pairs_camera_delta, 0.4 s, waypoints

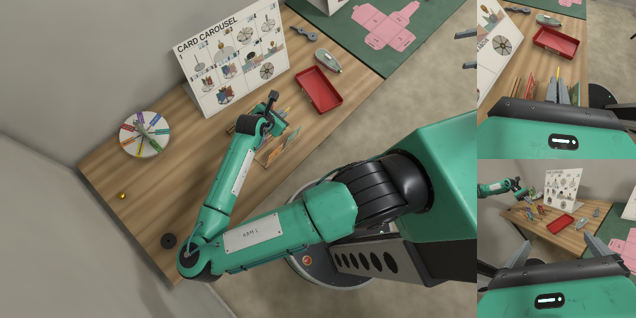R 711 -344 889, -94 7 35, 7 -93 37, 110. L 150 -153 957, 55 -31 78, 70 67 -23, 2. Base. Camera 1767, 0 -32 -95

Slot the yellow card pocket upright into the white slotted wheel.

R: position x=+0 y=+0 z=+0 | L: position x=-30 y=-23 z=-82 rotation rx=+0.2 ry=-2.1 rz=-5.6 grip=-2 | base forward=+0 left=+0 turn_left=+0.0
